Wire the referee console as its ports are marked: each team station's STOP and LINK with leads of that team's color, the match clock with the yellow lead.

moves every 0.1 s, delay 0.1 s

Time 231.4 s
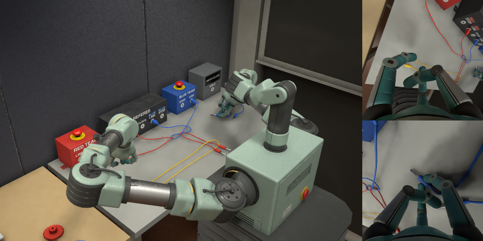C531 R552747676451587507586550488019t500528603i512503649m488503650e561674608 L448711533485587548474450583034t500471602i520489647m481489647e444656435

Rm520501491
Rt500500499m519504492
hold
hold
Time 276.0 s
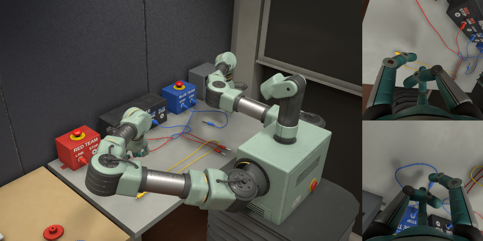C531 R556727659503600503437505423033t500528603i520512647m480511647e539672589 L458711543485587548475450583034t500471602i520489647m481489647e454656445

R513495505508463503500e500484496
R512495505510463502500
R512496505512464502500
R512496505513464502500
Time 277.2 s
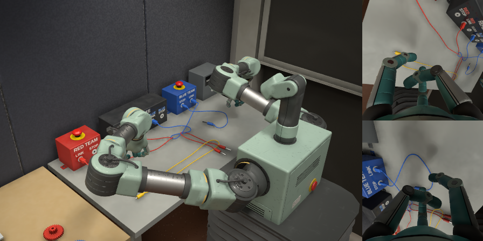C531 R565726666474592529541538417033t500528603i520512647m480511647e544657590 L458711543485587548475450583034t500471602i520489647m481489647e454656445

R512499507513464502500e527481523
R512499507513465503500e530481524
R510499506511469502500e529483522
R509499505509475502500
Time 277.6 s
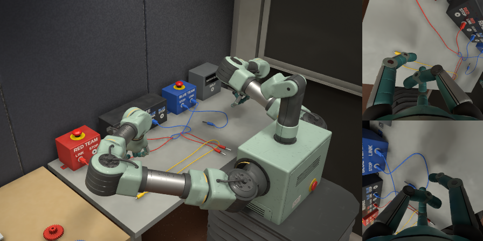C531 R568726668461587529566549443033t500528603i520512647m480511647e553650597 L458711543485587548475450583034t500471602i520489647m481489647e454656445

R506499503506483501500
hold
hold
hold
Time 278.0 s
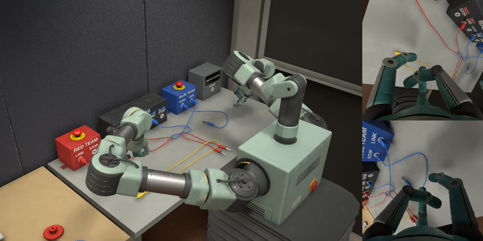C531 R569726669456586527573552455033t500528603i520512647m480511647e557648600 L458711543485587548475450583034t500471602i520489647m481489647e454656445

hold
hold
B500501500
B500509500
B500524500
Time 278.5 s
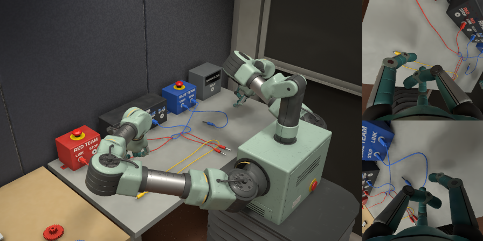C531 R569726669456586527573552455033t500528603i520512647m480511647e556648599 L457711543485587547475450583034t500471602i520489647m481489647e453656445

B500539499
B501549499
B501552500
B500548500
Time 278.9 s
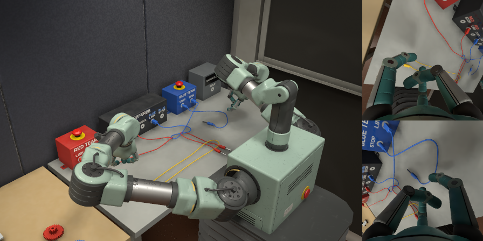C531 R556725654456586527573552456033t500528603i520512647m480511647e544648586 L444711529485586548474450583034t500471602i520489647m481489647e441657431

B500535499
B500518499
hold
hold
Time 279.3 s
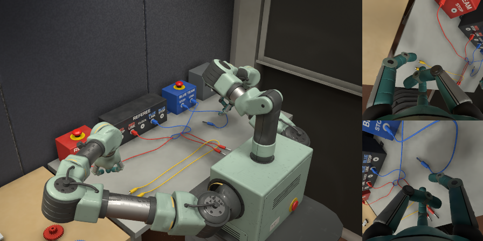C531 R550725648456586527573552455033t500528603i520512647m480511647e538648580 L438711522485587548475450583034t500471602i520489647m481489647e434656426

hold
hold
hold
hold
